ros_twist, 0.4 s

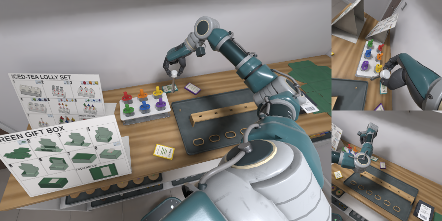R 527 -378 1143, 0 0 -100, 66 75 0, 23, tips 15 27 124, 23 65 125, 6 66 125, -10 43 56, -22 42 51. Base. Head -34 54. Camera 113 -48 1591, 48 -33 -82, -57 -82 0

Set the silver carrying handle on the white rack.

twist: {linear: {x: 0.013, y: 0.031, z: -0.003}, angular: {x: 0.00, y: 0.00, z: 0.24}}
gripper: {position: 0.008}
thumb: {thumb_x: 0.000, thumb_y: 0.000, thumb_z: 0.000}
index: {index_x: 0.000, index_y: 0.000, index_z: 0.000}
middle: {middle_x: 0.000, middle_y: 0.000, middle_z: 0.000}
ring: {ring_x: 0.000, ring_y: 0.000, ring_z: 0.000}
little: {little_x: 0.000, little_y: 0.000, little_z: 0.000}
cmd_vel: {linear: {x: 0.000, y: 0.000}, angular: {z: 0.000}}
head: {pan: 0.00, tilt: 0.00}
